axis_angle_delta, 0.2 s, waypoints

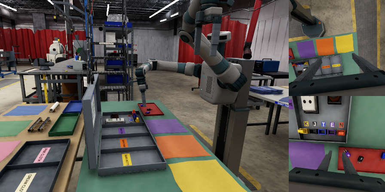R 577 -114 104, -14 6 -99, -10 -99 -4, 42. L 459 562 526, 0 0 -100, 0 100 0, 128. Base. Camera 862 1320 537, -19 -95 -24, -98 19 2

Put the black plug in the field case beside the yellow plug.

right position: -1.5 -3.7 -0.6; rotation: 0.05 0.99 -0.10 10.1
left position: 0.0 0.0 0.0
base: 0.0 0.0 0.0
